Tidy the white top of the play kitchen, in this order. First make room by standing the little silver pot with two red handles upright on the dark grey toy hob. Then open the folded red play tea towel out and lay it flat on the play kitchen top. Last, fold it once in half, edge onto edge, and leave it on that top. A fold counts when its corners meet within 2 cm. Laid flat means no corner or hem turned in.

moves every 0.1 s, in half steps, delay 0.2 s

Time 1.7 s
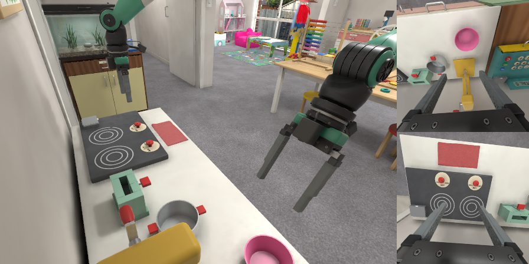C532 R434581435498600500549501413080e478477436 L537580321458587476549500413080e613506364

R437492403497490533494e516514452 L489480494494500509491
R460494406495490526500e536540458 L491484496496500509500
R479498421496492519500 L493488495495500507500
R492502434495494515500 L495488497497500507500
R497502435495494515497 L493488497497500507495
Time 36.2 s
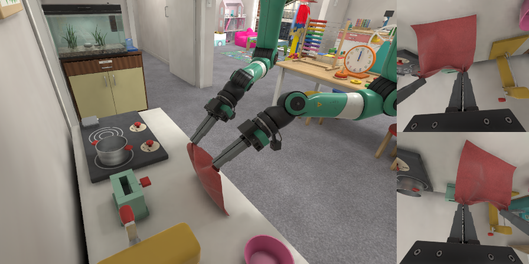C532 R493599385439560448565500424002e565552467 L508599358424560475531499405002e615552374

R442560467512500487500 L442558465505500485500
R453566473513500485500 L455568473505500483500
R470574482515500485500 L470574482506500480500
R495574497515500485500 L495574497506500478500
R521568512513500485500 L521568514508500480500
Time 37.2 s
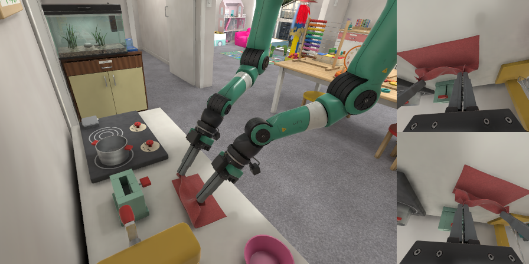C532 R488626382453579460565501424002e551550450 L503626356442579481531499405002e594550373

hold
L500500500
hold
R508502500502502500500 L508502500500502500500
R523506503502506498500 L521506502502506498500
R536510507503508495500 L533510501501508496500
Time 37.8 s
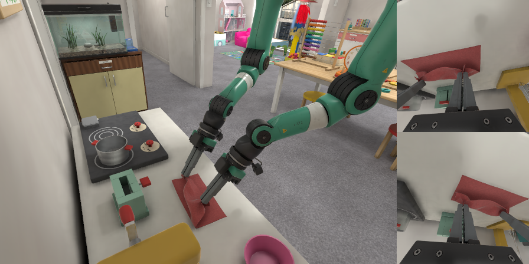C532 R490627383455580461565500424002e552551450 L505627357444580481531499405002e594550373

R543512509503508495500 L537512502503510493500
R542512507505508495500 L535514503503510493500
R540514508505508495500 L529518504501510494500
R531518504503508495500 L521522504501506496500
R518524498 L509524504
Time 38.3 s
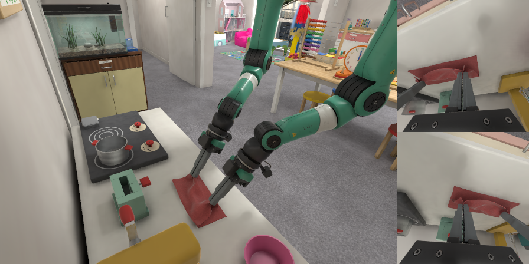C532 R499630384455583467560501420002e555551451 L512630357446583486524500403002e599551373

R507526496 L500524502
R502524498 L500520498
R500518502 L502514498
L502506498
hold
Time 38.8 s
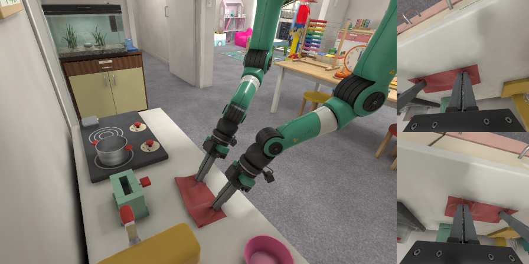C532 R501635384455584468559500419002e554551449 L513635357447584487523500403002e598551373

hold
R498500502500500500510 L502502498500500498510
R499500504500500500511 L502502498500500498511
R497502507 L503502493
R496502511 L504502491
R495500515 L509502486
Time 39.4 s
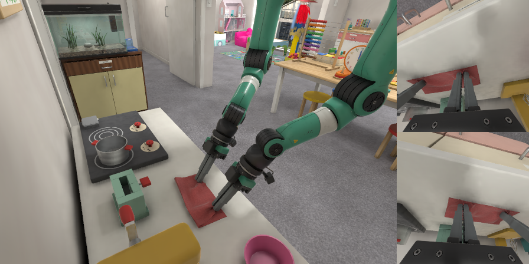C532 R501635385455584468559500419012e554551449 L513635357447584487523500403013e597551373

R494500522 L512502479
R491500526 L515502474
R488500529 L517502472
R488502531 L517502472
R490498529 L517498472498500500500
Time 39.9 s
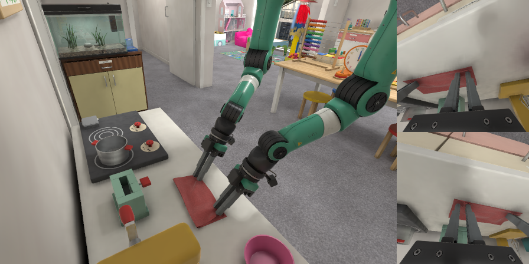C532 R499635389455584468559500419013e555551453 L515635353447584487523500403013e599551372

R492484522498500502500 L513486477498500502500
R495468517497500505514 L513468485497500507515
R503450514494498509500 L516448499496498511500
R509438514491494514531 L525436511495494515531
R518430519489492517500 L533430520496492519500
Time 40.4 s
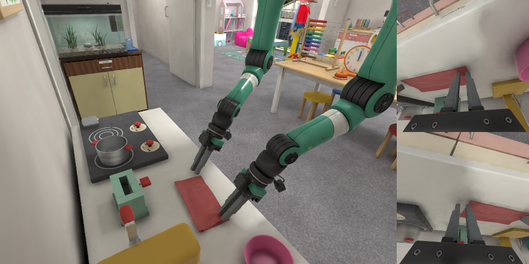C532 R497632394454583467559500419013e559552459 L518632348445582487522499403014e605552373

R521424520487492517530 L536426523494490522524
R520422518485490517500 L538424525494490522500
R520426516487490517500 L536426525494490520500
R513450512490494512500 L524448517497494515500
hold
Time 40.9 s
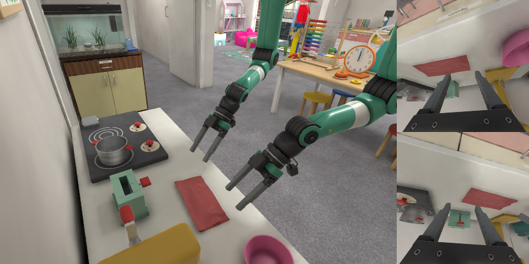C532 R501616398448573456564500423060e569551473 L526616353435573480529499404060e625550377

R500494500
hold
hold
hold
hold
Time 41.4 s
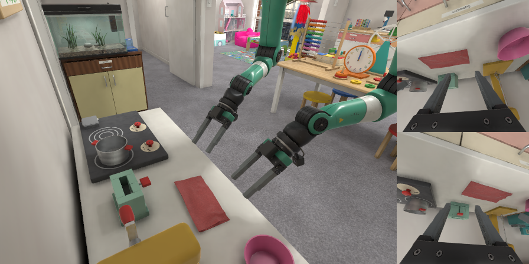C532 R503611399446570453565500424060e571550475 L528611354432570478531500405060e628550377

hold
hold
hold
hold
hold
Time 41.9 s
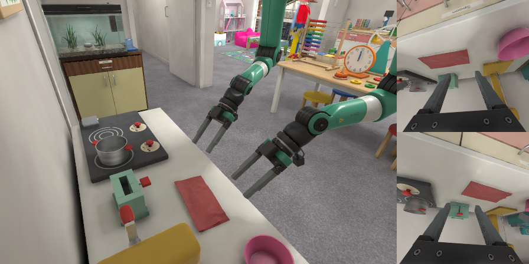C532 R503611399446570453565500424060e571550475 L528611354432570478531500405060e628550377

hold
hold
hold
hold
hold
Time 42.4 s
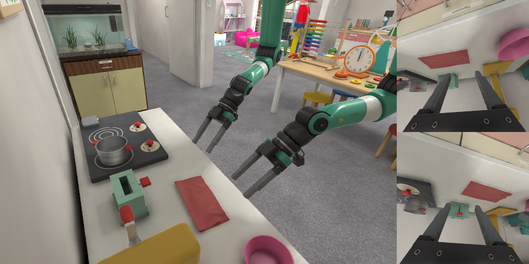C532 R503611399446570453565500424060e571550475 L528611354432570478531500405060e628550377

done
